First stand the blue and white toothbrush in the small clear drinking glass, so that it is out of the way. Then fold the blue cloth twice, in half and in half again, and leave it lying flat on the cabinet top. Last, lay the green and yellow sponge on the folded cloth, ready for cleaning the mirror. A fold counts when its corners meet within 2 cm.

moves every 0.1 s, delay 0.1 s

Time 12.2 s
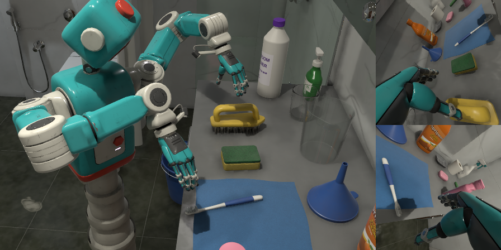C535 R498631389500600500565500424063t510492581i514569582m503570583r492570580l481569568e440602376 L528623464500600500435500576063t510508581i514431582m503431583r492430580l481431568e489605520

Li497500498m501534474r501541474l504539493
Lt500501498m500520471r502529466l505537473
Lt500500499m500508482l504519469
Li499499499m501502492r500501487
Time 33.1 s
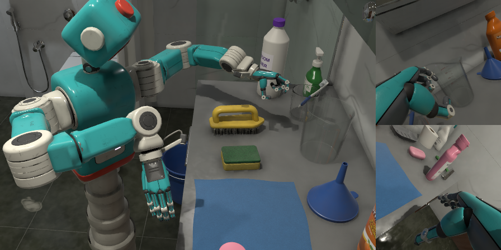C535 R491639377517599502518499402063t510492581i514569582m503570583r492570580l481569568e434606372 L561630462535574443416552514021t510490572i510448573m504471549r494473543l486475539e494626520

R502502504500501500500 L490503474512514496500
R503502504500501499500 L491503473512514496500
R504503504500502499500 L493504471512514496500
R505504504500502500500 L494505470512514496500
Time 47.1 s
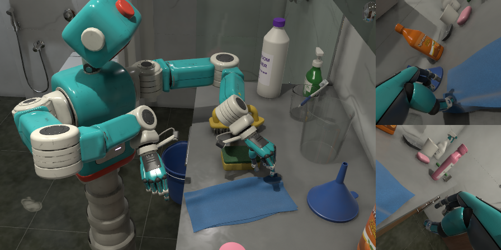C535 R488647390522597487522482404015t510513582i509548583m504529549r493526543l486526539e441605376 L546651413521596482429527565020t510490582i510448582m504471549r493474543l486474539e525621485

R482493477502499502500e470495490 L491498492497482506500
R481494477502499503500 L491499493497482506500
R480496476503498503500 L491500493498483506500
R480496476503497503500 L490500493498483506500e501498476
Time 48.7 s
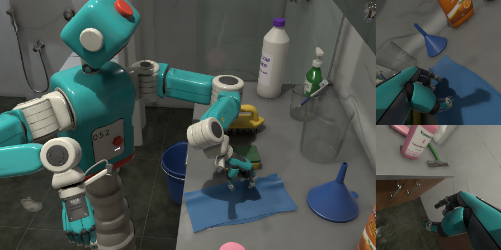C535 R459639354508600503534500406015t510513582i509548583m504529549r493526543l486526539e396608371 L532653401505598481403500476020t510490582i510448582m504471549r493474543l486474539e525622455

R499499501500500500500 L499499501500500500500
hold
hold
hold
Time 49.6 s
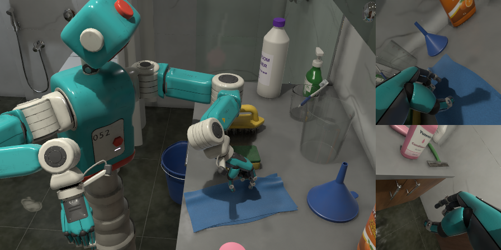C535 R459639354508600503535500406015t510513582i509548583m504529549r493526543l486526539e396609371 L532653401505598481403500475020t510490582i510448582m504471549r493474543l486474539e525621455

hold
L499500501
L498508502
L497516504
L496518504
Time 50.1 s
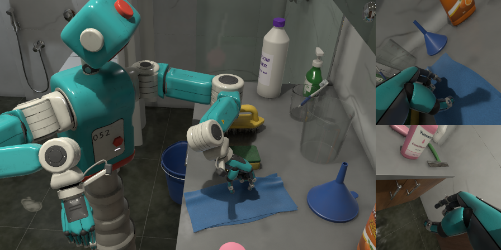C535 R459639354508600503535500406015t510513582i509548583m504529549r493526543l486526539e396609371 L532655402505598481403500475020t510490582i510448582m504471549r493474543l486474539e525622455

L497516503
L498514502500500501500
L499512502
L499507501
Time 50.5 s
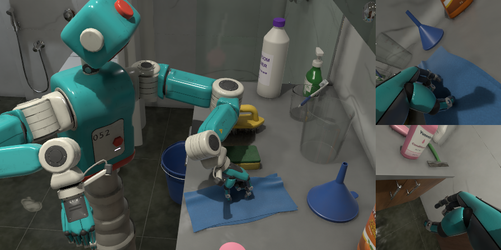C535 R459639354508600503535500406015t510513582i509548583m504529549r493526543l486526539e396609371 L531662402504598481403499475020t510490582i510448582m504471549r493474543l486474539e525625455

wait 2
Lt500497501i500504501
Lt500495500i500505500
Lt500490499i501511499m500500498r500499499l501500499
Lt501485496i502516496r500500498l501500498
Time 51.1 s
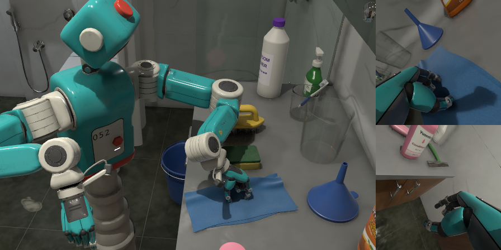C535 R459639354508600503535500406015t510513582i509548583m504529549r493526543l486526539e396609371 L531662402505598481403500475018t510488582i510449583m504471549r493474543l486474539e525626455

Lt501486496i502514496m500500498
Lt501489497i501510497m500500498r500500498
L499500502t500493499m500500498r500500498l500500498
Lt500493499i500506499m500500498
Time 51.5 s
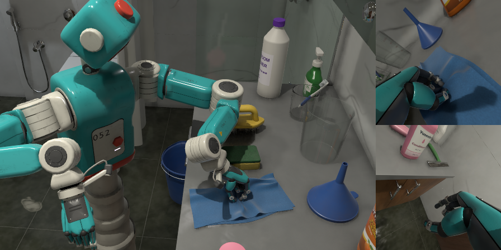C535 R459639354508600503535500406015t510513582i509548583m504529549r493526543l486526539e396609371 L531663402504598481403499475000t511476579i512461580m504471547r493474541l486474537e525626455

Lt500493498i501507498m500500498r500500498
Lt500492498i501508498m500500498l500500498
Lt500493498i501507498m500500498r500500498
Lm500500498l500499499
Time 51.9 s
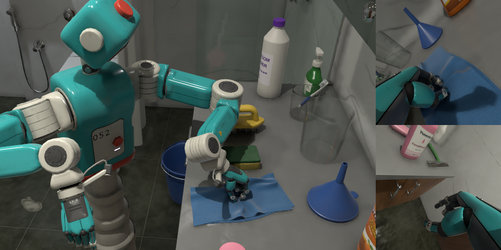C535 R459639354508600503535500406015t510513582i509548583m504529549r493526543l486526539e396609371 L531663402504598481403499475000t512473580i512464581m504471544r493474539l486474535e525626455

Lt500492497i501508497r500499499
Lm500499499
Li501509497m500499499
Lr500499499l500499499
Lt500491496
Lt500490496
L500500501i502509496r500499500
L500493500
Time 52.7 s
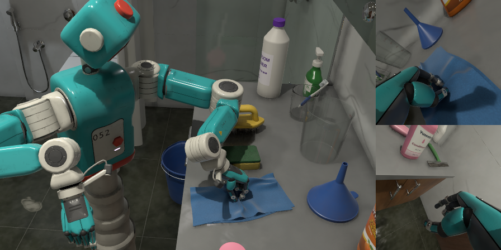C535 R459639354508600503535500406015t510513582i509548583m504529549r493526543l486526539e396609371 L531663402504598481403500475000t512474580i511464581m504470541r493472537l485472533e525626455

L500484498500500499500i501510496
L496474497500502499500e499485494
L490466496500504500500e498477492
Re503500499 L486462496500505500500t500489496e497470493
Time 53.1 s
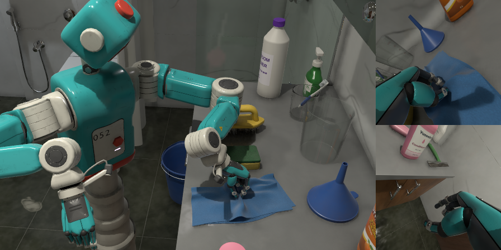C535 R459639354508600503535500406015t510513582i509548583m504529549r493526543l486526539e396609371 L530657401505598481403500476000t512474581i512464582m504470541r493471537l485472533e525623454

L485460497500506500500e495467494
L481462497500506500500e493466495
L477465496500506500500i502511495e490469492
L470471495497507501500e489472493
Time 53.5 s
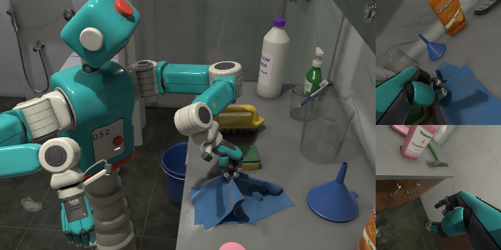C535 R459639354508600503535500406015t510513582i509548583m504529549r493526543l486526539e396609371 L524641399503598481401500484000t511473581i511464582m504470541r493471537l485472533e523609452

L464478495493509503500t500489495e489475495
L460487495492510504500e489480495
L460493495492510504500e491488492
L460497496491509503500e492495489
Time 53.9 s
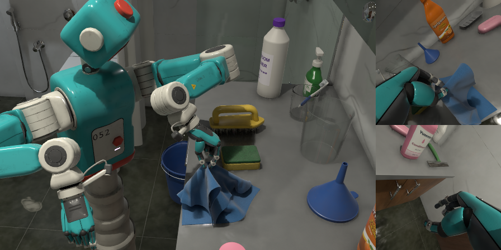C535 R459639354508600503535500406015t510513582i509548583m504529549r493526543l486526539e396609371 L509631396498596474400497496000t511473581i511464582m504470541r493471537l485472533e519598450

L459498496491509503500e492497487
L461498496492509504500
L464497497493508504500
L473498498494506503500
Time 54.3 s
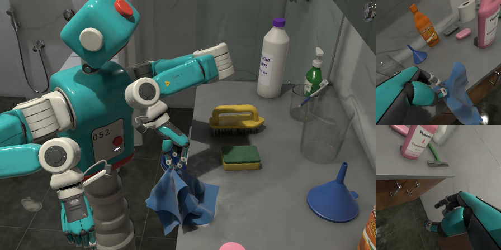C535 R459639354508600503535500406015t510513582i509548583m504529549r493526543l486526539e396609371 L492630393489592463401493511000t511473581i511464582m504470541r493471537l485472533e515596445

L482499499496505502500
L491500501
hold
hold
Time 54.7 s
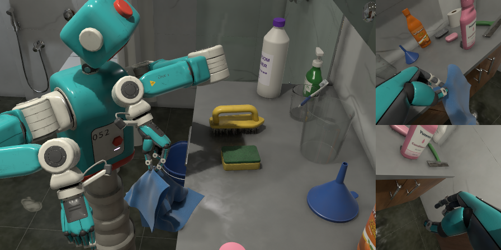C535 R459639354508600503535500406015t510513582i509548583m504529549r493526543l486526539e396609371 L484630392484590459402490518000t511473581i511464582m504470541r493471537l485472533e512596441

hold
hold
hold
hold
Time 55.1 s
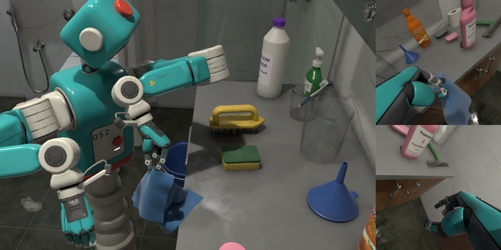C535 R459639354508600503535500406015t510513582i509548583m504529549r493526543l486526539e396609371 L484630392484590459402490518000t511473581i511464582m504470541r493471537l485472533e512596441

hold
hold
hold
hold
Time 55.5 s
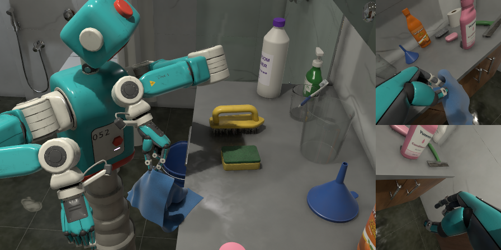C535 R459639354508600503535500406015t510513582i509548583m504529549r493526543l486526539e396609371 L484630392484590459402490518000t511473581i511464582m504470541r493471537l485472533e512596441

hold
hold
hold
hold
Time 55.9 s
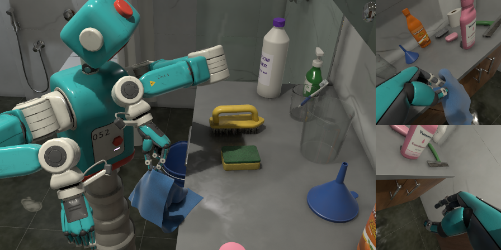C535 R459639354508600503535500406015t510513582i509548583m504529549r493526543l486526539e396609371 L484630392484590459402490518000t511473581i511464582m504470541r493471537l485472533e512596441

hold
hold
hold
hold
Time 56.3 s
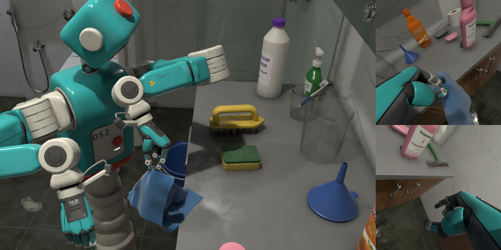C535 R459639354508600503535500406015t510513582i509548583m504529549r493526543l486526539e396609371 L484630392484590459402490518000t511473581i511464582m504470541r493471537l485472533e512596441

hold
hold
hold
hold
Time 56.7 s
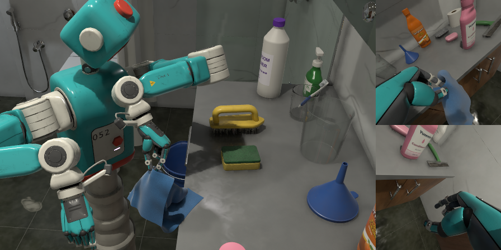C535 R459639354508600503535500406015t510513582i509548583m504529549r493526543l486526539e396609371 L484630392484590459402490518000t511473581i511464582m504470541r493471537l485472533e512596441

hold
hold
hold
hold
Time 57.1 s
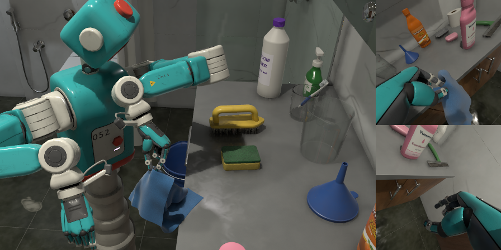C535 R459639354508600503535500406015t510513582i509548583m504529549r493526543l486526539e396609371 L484630392484590459402490518000t511473581i511464582m504470541r493471537l485472533e512596441

hold
hold
hold
hold
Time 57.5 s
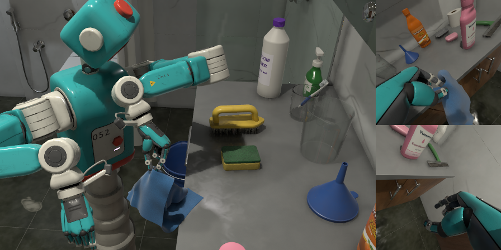C535 R459639354508600503535500406015t510513582i509548583m504529549r493526543l486526539e396609371 L484630392484590459402490518000t511473581i511464582m504470541r493471537l485472533e512596441

L503488503498498499500
L505476504496496498500
L508466506494494498500e498484513
L512462507493492498500e496478519
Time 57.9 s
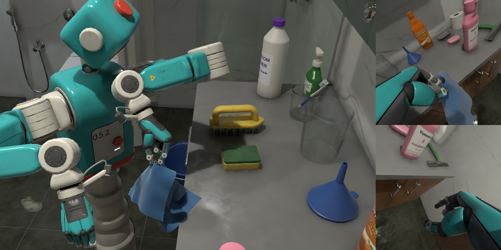C535 R459639354508600503535500406015t510513582i509548583m504529549r493526543l486526539e396609371 L485625392486589456402492515000t511473581i511464582m504470541r493471537l485472533e512593443

L519463509493492498500e499482523
L526469510493492498500
L534479512494493498500
L540487512495495498500
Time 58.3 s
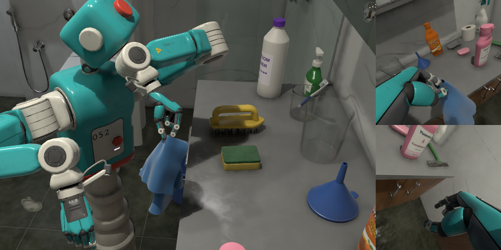C535 R459639354508600503535500406015t510513582i509548583m504529549r493526543l486526539e396609371 L493610395494584446400496505000t511473581i511464582m504470541r493471537l485472533e512587452

L542492513496496498500
L542495514496496498500
L541498514496495499500
L541500513496495499500
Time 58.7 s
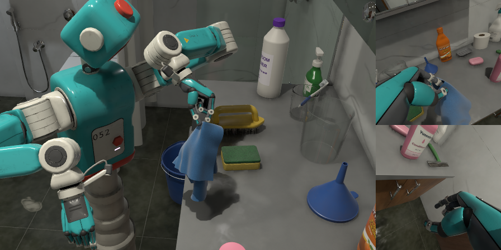C535 R459639354508600503535500406015t510513582i509548583m504529549r493526543l486526539e396609371 L510606400500581441400499498000t511473581i511464582m504470541r493471537l485472533e519591463

L541500511497496498500
L539499510497497498500e505511517
L529499508498497499500
L518499507498498499500
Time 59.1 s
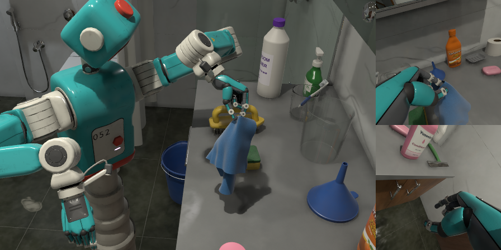C535 R459639354508600503535500406015t510513582i509548583m504529549r493526543l486526539e396609371 L528606404505578437400500492000t511473581i511464582m504470541r493471537l485472533e522597473

L508499505
hold
hold
hold
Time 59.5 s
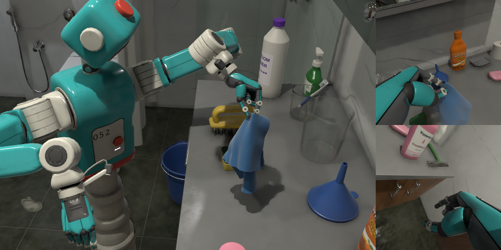C535 R459639354508600503535500406015t510513582i509548583m504529549r493526543l486526539e396609371 L533606406507576436400501491000t511473581i511464582m504470541r493471537l485472533e523599475

hold
hold
L498499500
hold
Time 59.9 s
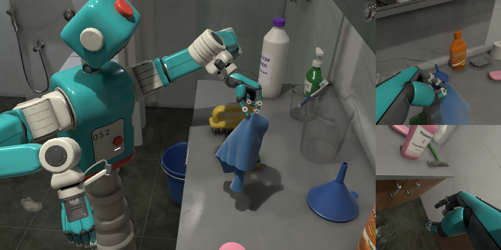C535 R459639354508600503535500406015t510513582i509548583m504529549r493526543l486526539e396609371 L533606406507576436400501491000t511473581i511464582m504470541r493471537l485472533e523599475

hold
hold
hold
hold
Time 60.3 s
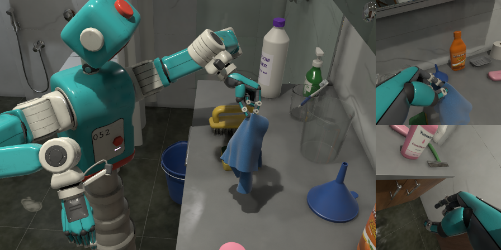C535 R459639354508600503535500406015t510513582i509548583m504529549r493526543l486526539e396609371 L533606406507576436400501491000t511473581i511464582m504470541r493471537l485472533e523599475

hold
hold
hold
hold
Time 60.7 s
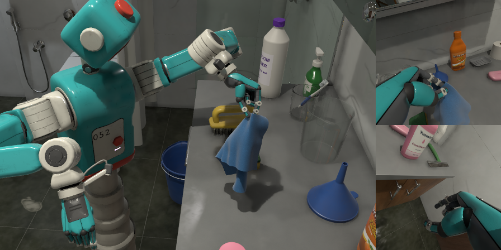C535 R459639354508600503535500406015t510513582i509548583m504529549r493526543l486526539e396609371 L533606406507576436400501491000t511473581i511464582m504470541r493471537l485472533e523599475

hold
hold
hold
hold
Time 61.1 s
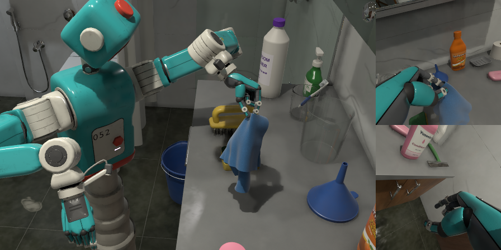C535 R459639354508600503535500406015t510513582i509548583m504529549r493526543l486526539e396609371 L533606406507576436400501491000t511473581i511464582m504470541r493471537l485472533e523599475

hold
hold
hold
hold
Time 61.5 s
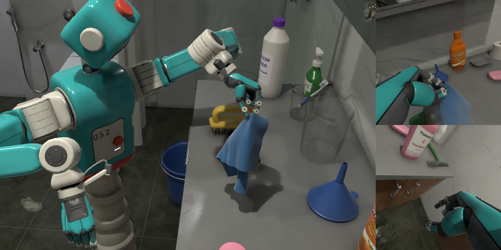C535 R459639354508600503535500406015t510513582i509548583m504529549r493526543l486526539e396609371 L533606406507576436400501491000t511473581i511464582m504470541r493471537l485472533e523599475

hold
hold
hold
hold
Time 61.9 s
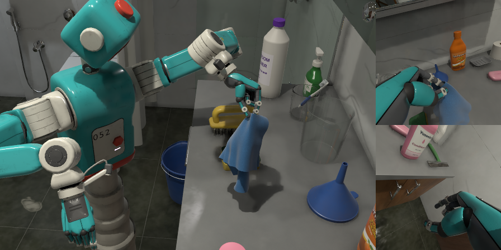C535 R459639354508600503535500406015t510513582i509548583m504529549r493526543l486526539e396609371 L533606406507576436400501491000t511473581i511464582m504470541r493471537l485472533e523599475

hold
hold
hold
hold
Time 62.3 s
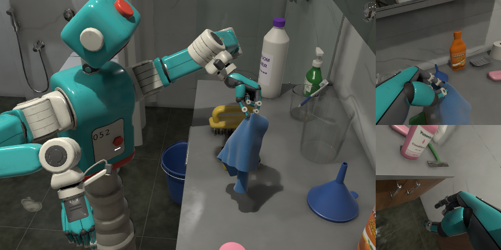C535 R459639354508600503535500406015t510513582i509548583m504529549r493526543l486526539e396609371 L533606406507576436400501491000t511473581i511464582m504470541r493471537l485472533e523599475

hold
hold
hold
hold
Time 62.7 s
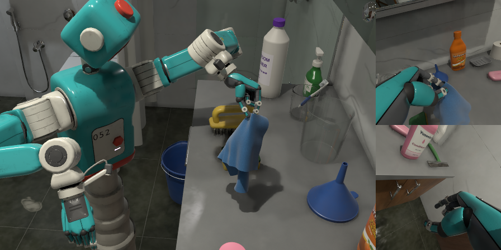C535 R459639354508600503535500406015t510513582i509548583m504529549r493526543l486526539e396609371 L533606406507576436400501491000t511473581i511464582m504470541r493471537l485472533e523599475

hold
hold
hold
hold
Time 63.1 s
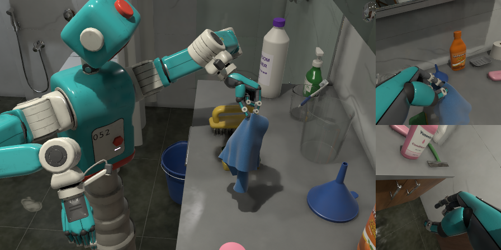C535 R459639354508600503535500406015t510513582i509548583m504529549r493526543l486526539e396609371 L533606406507576436400501491000t511473581i511464582m504470541r493471537l485472533e523599475

hold
hold
hold
hold
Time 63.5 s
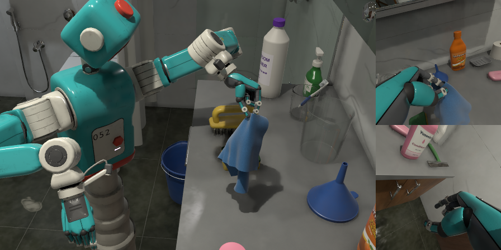C535 R459639354508600503535500406015t510513582i509548583m504529549r493526543l486526539e396609371 L533606406507576436400501491000t511473581i511464582m504470541r493471537l485472533e523599475

hold
hold
L500501500
L501507493500499500500
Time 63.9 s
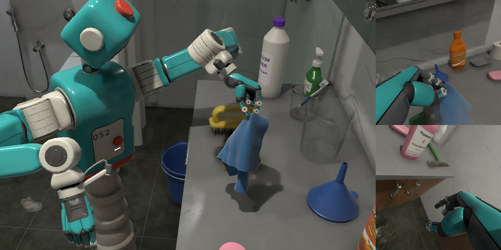C535 R459639354508600503535500406015t510513582i509548583m504529549r493526543l486526539e396609371 L533606406507576436400501491000t511473581i511464582m504470541r493471537l485472533e523599475

L503515485501499500500
L506521479502498500500
L507525477
L508527476501498501500
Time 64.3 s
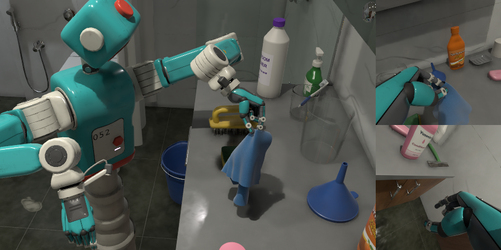C535 R459639354508600503535500406015t510513582i509548583m504529549r493526543l486526539e396609371 L535613399508578438401501488000t511473581i511464582m504470541r493471537l485472533e523600470

L508528477502498501500
L507528477
L506529477501499500500e498509476
L506527479501498500500e497509477
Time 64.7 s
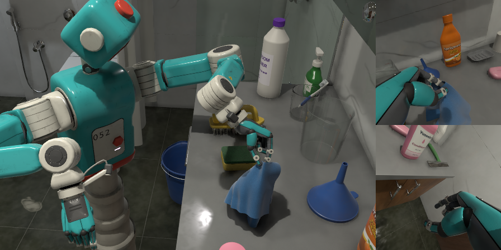C535 R459639354508600503535500406015t510513582i509548583m504529549r493526543l486526539e396609371 L539625388508579439401500487000t511473581i511464582m504470541r493471537l485472533e524604461

L506525481e496509477
L506525483501499500500
L505524484501499500500
L505524484501499500500
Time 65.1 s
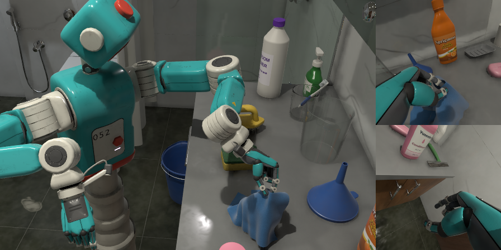C535 R459639354508600503535500406015t510513582i509548583m504529549r493526543l486526539e396609371 L541636380509580441401500484000t511473581i511464582m504470541r493471537l485472533e523607452

L505525483501498500500
L505525483
L505524484501499500500
L505521487
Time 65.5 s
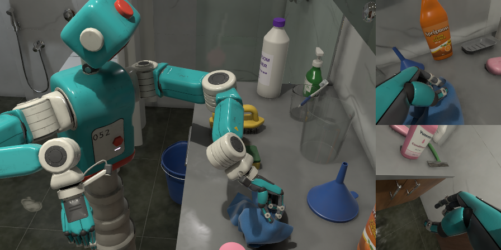C535 R459639354508600503535500406015t510513582i509548583m504529549r493526543l486526539e396609371 L544647372510581443402500483000t511473581i511464582m504470541r493471537l485472533e520614443

L504516490501499500500
L502509495
hold
hold
